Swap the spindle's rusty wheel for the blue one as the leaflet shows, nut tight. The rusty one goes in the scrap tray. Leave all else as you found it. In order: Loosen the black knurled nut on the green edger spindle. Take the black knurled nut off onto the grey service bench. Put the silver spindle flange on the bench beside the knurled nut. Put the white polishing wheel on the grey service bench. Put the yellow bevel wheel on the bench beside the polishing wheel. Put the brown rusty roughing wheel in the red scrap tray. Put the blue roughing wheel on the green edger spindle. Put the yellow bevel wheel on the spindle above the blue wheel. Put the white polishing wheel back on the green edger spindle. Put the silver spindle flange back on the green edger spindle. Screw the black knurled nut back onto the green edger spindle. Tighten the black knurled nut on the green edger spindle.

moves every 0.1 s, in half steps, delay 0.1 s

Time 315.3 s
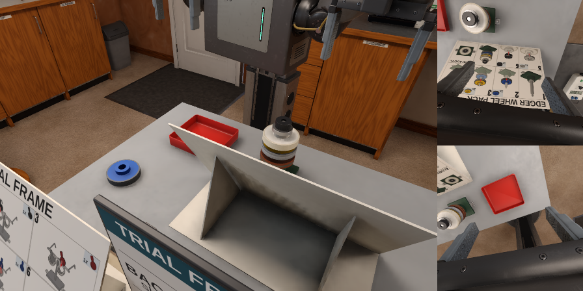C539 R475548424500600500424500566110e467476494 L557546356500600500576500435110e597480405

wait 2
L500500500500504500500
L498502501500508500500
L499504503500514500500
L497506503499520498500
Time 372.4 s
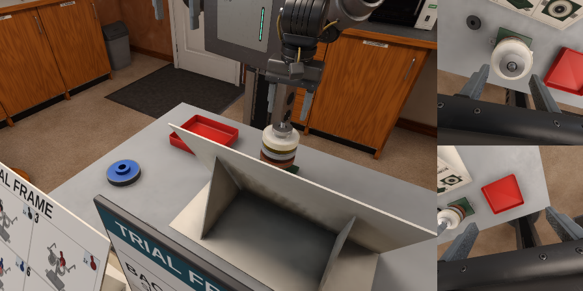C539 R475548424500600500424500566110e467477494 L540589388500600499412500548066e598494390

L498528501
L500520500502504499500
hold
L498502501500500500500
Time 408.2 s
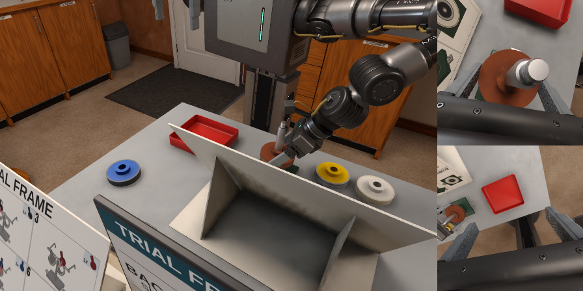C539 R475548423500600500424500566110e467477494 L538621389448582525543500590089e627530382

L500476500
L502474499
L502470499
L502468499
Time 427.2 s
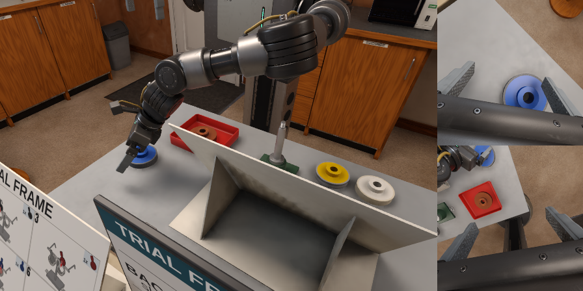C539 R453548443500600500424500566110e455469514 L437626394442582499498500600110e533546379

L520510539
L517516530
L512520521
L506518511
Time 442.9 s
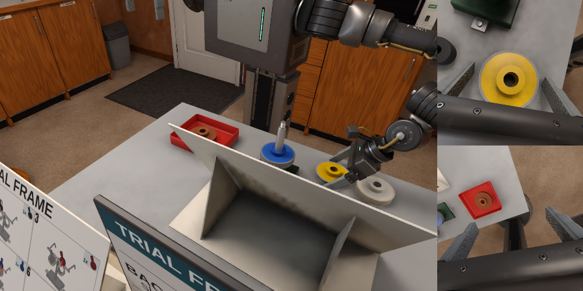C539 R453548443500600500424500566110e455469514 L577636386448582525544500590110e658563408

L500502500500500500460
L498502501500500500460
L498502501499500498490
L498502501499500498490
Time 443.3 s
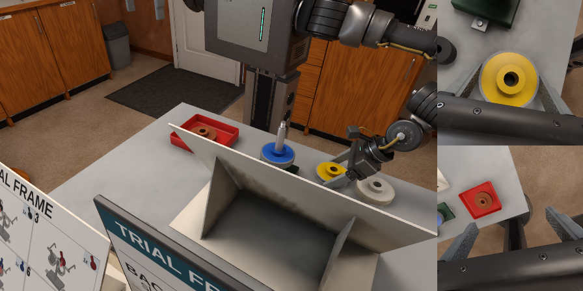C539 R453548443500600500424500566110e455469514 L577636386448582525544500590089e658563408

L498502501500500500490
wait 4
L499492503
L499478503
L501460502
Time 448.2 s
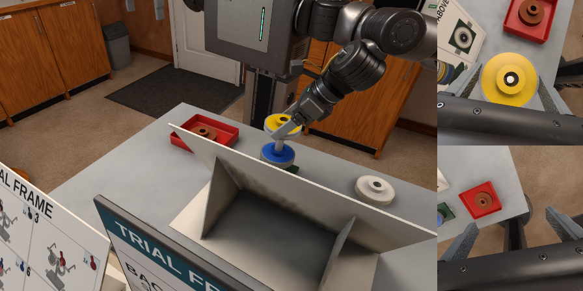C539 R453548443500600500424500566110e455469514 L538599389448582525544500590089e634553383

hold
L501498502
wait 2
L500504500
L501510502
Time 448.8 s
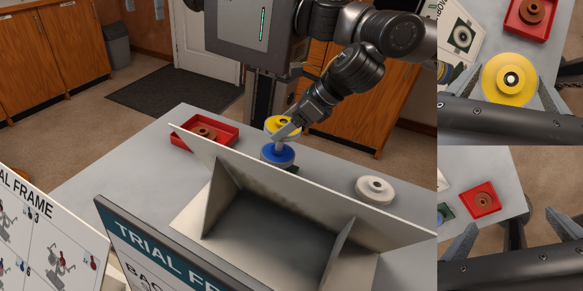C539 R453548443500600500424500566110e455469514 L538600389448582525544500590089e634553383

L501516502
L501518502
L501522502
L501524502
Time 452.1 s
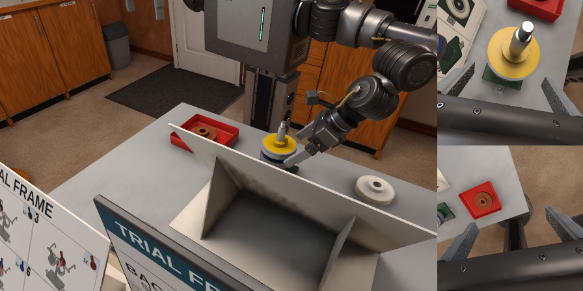C539 R453548443500600500424500566110e455469514 L549613384448582525544500590110e643555390

L579500472
L580504476
L581508477
L582508481
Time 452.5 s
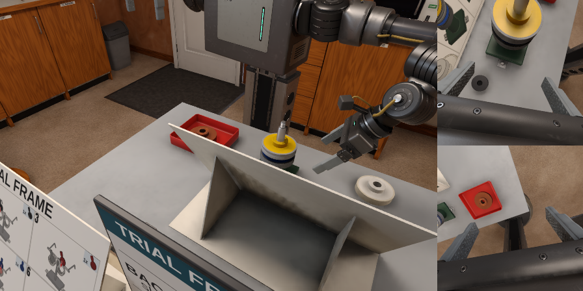C539 R453548443500600500424500566110e455469514 L565613378448582525544500590110e651552399

L581510484e527494535
L580510486
L577512485
L574516488
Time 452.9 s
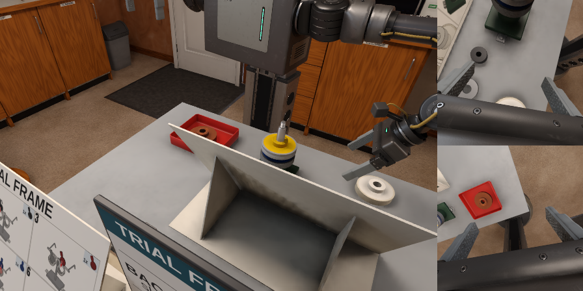C539 R453548443500600500424500566110e455469514 L582615375448582525544500590110e657550406

L566520489
L558524490
L545530490e504486505
L534534494
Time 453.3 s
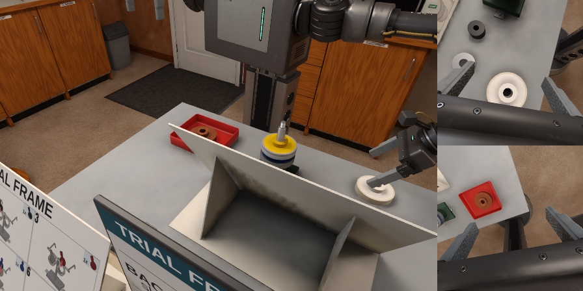C539 R453548443500600500424500566110e455469514 L595619373448582525544500590110e659548410

L520536497
L510534499
L504528499
L504520499
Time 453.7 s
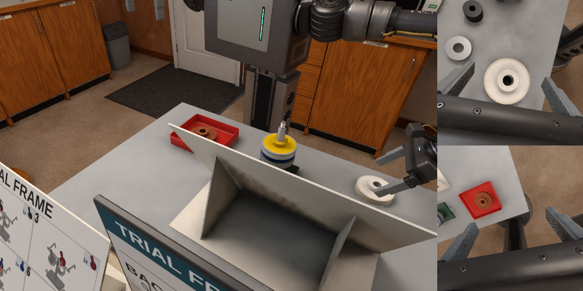C539 R453548443500600500424500566110e455469514 L600626372448582525544500590110e659547410

L502510499
L500504500
hold
hold
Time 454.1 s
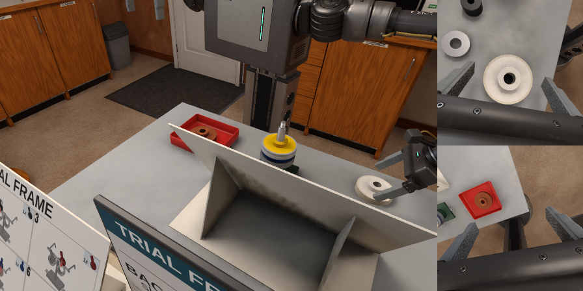C539 R453548443500600500424500566110e455469514 L601628371448582525544500590110e659547409

hold
L498504501
L499510503
L499518503
L497524503
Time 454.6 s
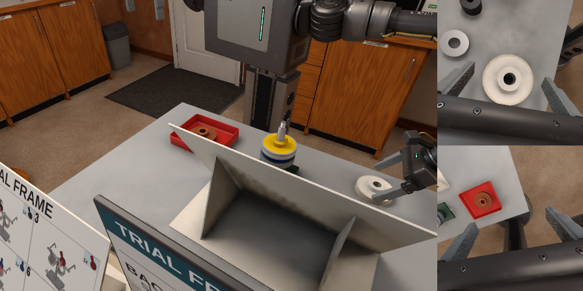C539 R453548443500600500424500566110e455469514 L600630372448582525544500590110e659548409

L497528503
L499526503
L501522502
L501516502
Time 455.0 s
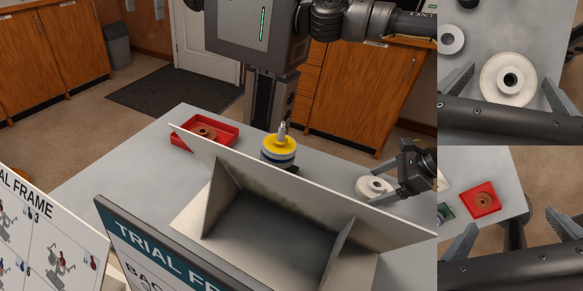C539 R453548443500600500424500566110e455469514 L600635372448582525544500590110e658548408

hold
hold
L500500500500500500460
L500500500500500500460
L499500503500500500460
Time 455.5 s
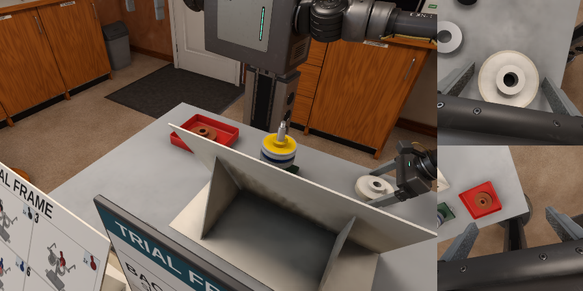C539 R453548443500600500424500566110e455469514 L600636372448582525544500590109e658549407

L499500503500500500460
L500500500500500500460
L500500500500500500490
L500500500500500500490
L500500500500500500490
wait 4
L500490500
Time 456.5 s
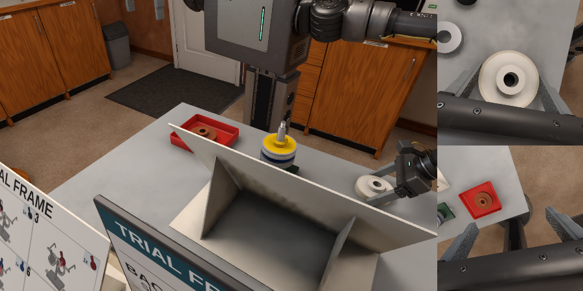C539 R453548443500600500424500566110e455469514 L600636372448582525544500590089e658549407

L500478500
L498458501
L496444501
L499432503e512494517
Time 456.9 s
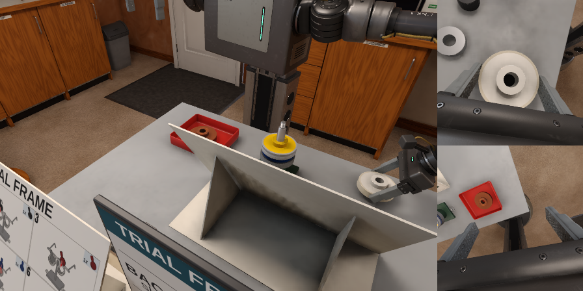C539 R453548443500600500424500566110e455469514 L600631372448582525544500590089e658548409

L501426502e512492517
L501422502500500500500e507480514
L501420502e501466510
L498420501e499456509
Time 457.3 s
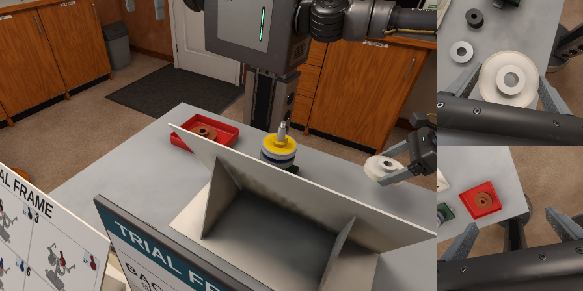C539 R453548443500600500424500566110e455469514 L600617373449582525543500590089e660545412

L496420499e496456506
L492420501e494452506
L487422505e492450507
L477424508e491446510
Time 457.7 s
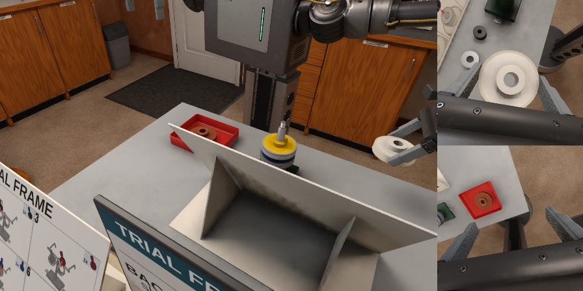C539 R453548443500600500424500566110e455469514 L599599373449582525544500590089e659534414

L470428511e489446510
L454440514e491452510
L442456516e491474499
L431474520e493502487
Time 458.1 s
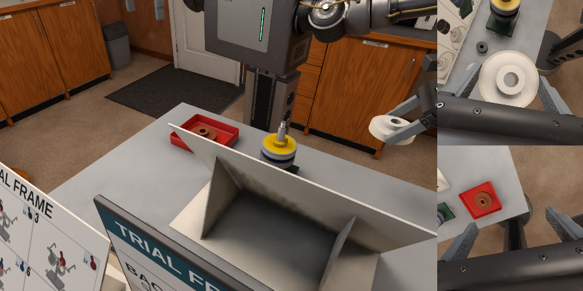C539 R453548443500600500424500566110e455469514 L592588375449582525544500590089e658526415

L425488521e494524477
L421494524
L423496523
L423496523
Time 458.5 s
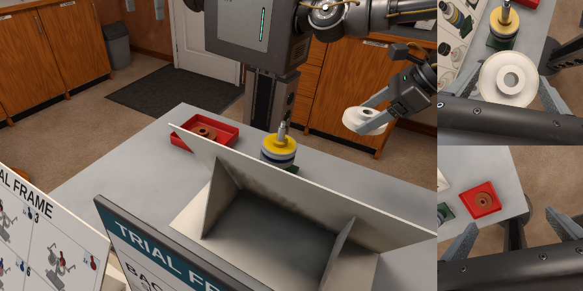C539 R453548443500600500424500566110e455469514 L575586380449582525544500590089e655530409

L425496522
L426496520e470532451
L428496517e467514456
L430496517e468478469
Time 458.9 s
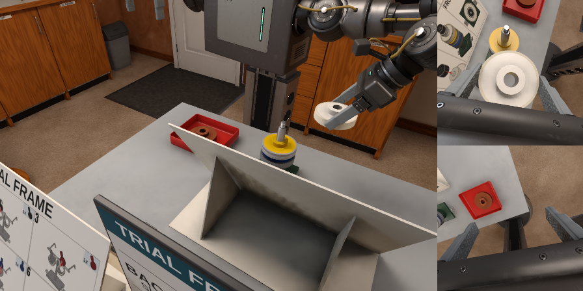C539 R453548443500600500424500566110e455469514 L562586383449582525544500590089e652536402

L432494518
L432494518
L435494519
L440500517
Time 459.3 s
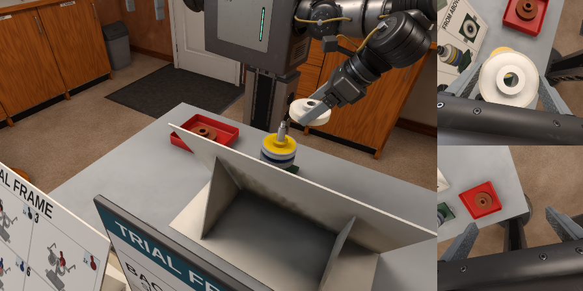C539 R453548443500600500424500566110e455469514 L549586387449582525544500590089e644528397

L450504514
L462512512
L471518508
L484520503
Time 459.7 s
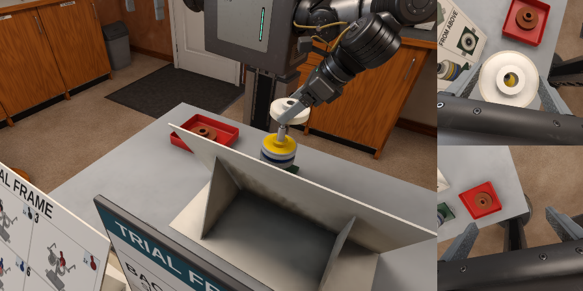C539 R452548443500600500424500566110e455469514 L539588389449582525544500590089e636520393

L494518500
L500512500
hold
hold
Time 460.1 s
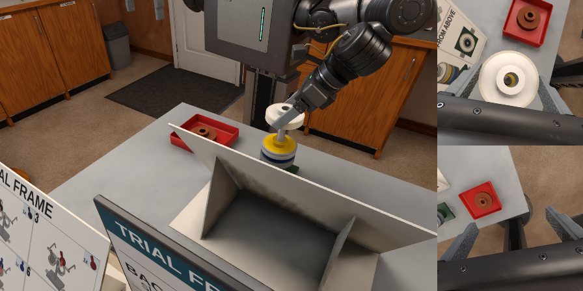C539 R453548443500600500424500566110e455469514 L538591390448582525544500590089e634520391

hold
L500502500
L500508500
L500514500
L500516500
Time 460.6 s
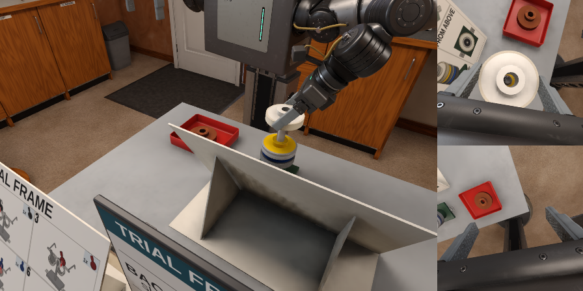C539 R453548443500600500424500566110e455469514 L538592390448582525544500590089e634520391

L500516500
L500516500
L500516500
L500516500
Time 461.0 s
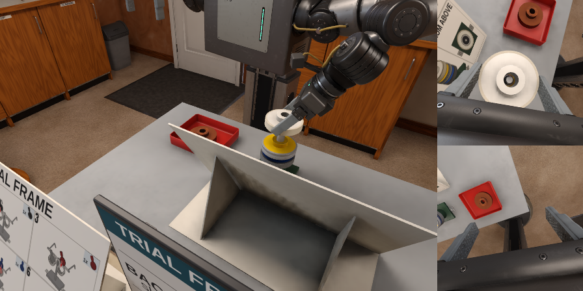C539 R453548443500600500424500566110e455469514 L538596389448582525544500590089e633522390

L499516503
L499514503
L500508500
hold
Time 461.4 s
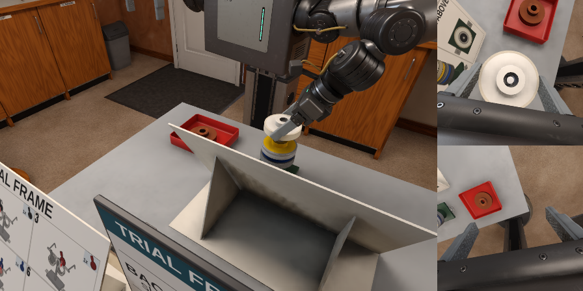C539 R453548443500600500424500566110e455469514 L537599390448582525543500590089e632523389

hold
hold
L499504503
L499510503
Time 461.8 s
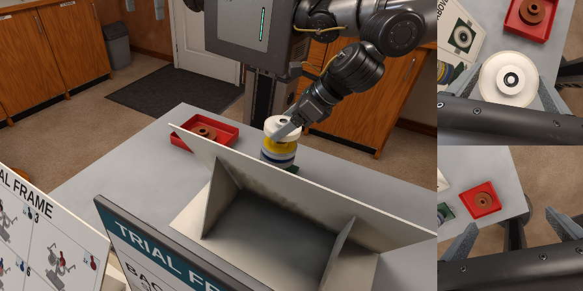C539 R453548443500600500424500566110e455469514 L537600389448582525544500590089e632523389

L498516501
L498516501
L498516501
L498514501
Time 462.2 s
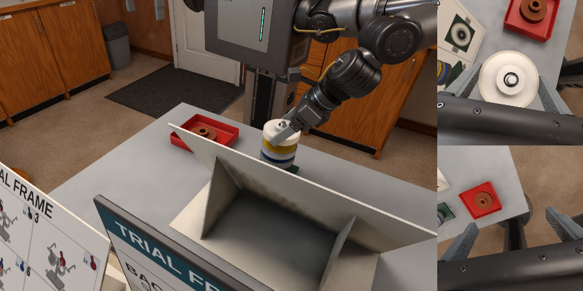C539 R453548443500600500424500566110e455469514 L537603389448582525544500590089e632524388

L498514501
L499510503
L501508502
L500504500
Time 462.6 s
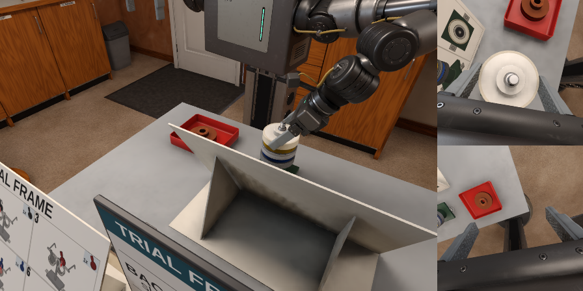C539 R453548443500600500424500566110e455469514 L537606389448582525544500590089e631525387

L500502500
hold
hold
L498502501500500500521
hold
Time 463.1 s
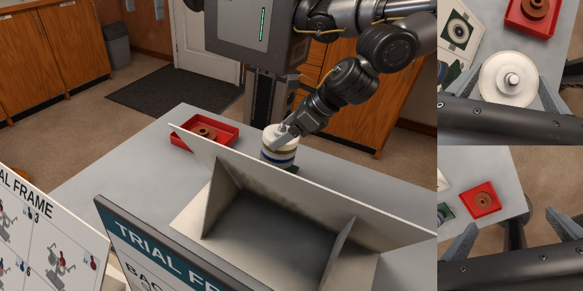C539 R453548443500600500424500566110e455469514 L537606389448582525544500590089e631525386

hold
hold
hold
L503500501
hold
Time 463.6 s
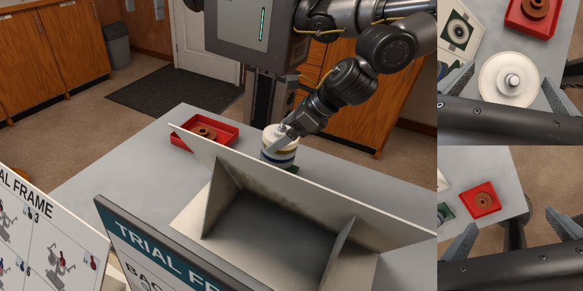C539 R452548443500600500424500566110e455469514 L537607389448582525544500590110e631525386

hold
hold
L507494495
L516488492
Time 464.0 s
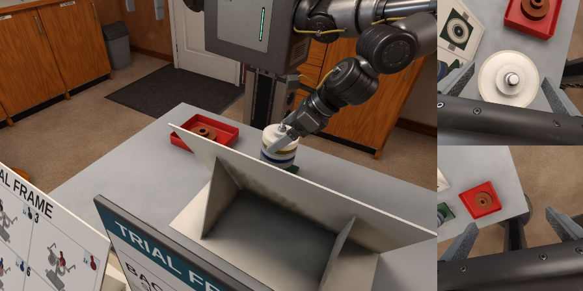C539 R453548443500600500424500566110e455469514 L537607390448582525544500590110e631526386

L529482485
L538478482
L549474476
L554472472499500498460
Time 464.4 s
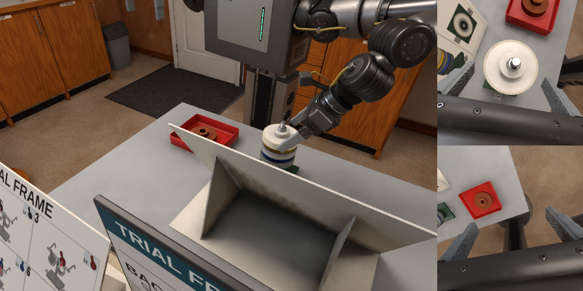C539 R453548443500600500424500566110e455469514 L544603386448582525544500590110e637529390

L557476465497500492460
L559484458495500485460
L560494449491500480469e494464508
L558502443489500476500e482450502
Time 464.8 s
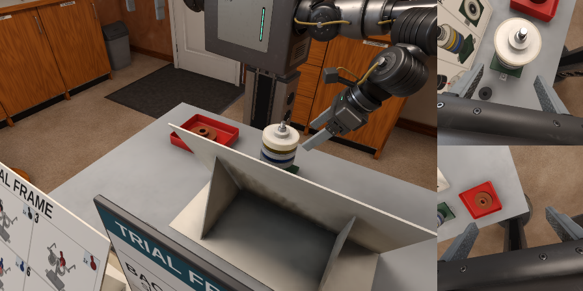C539 R453548443500600500424500566110e455469514 L555599379453585523543500590076e643532394

L559512439486500473500e470440498
L558516437485500469500e459438493
L554522438485500469500
L551526441485500469500
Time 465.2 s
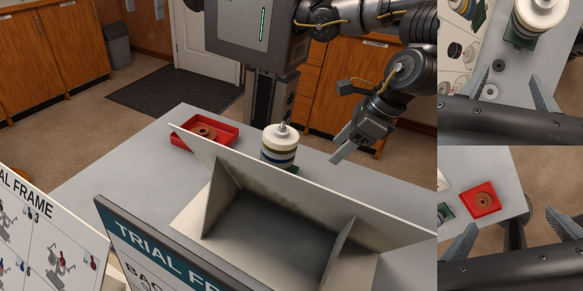C539 R453548443500600500424500566110e455469514 L567601367469594515543500590066e638521394

L550536444485500469500
L546544450485500471500
L539556461487500475500
L532564470487500477500
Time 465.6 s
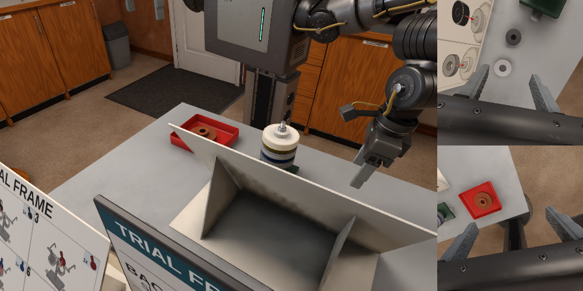C539 R453548443500600500424500566110e455469514 L576609356489599506543500590066e629515390

L521566482490500483500
L511562490494500489500
L503556497496500495500
L499548498
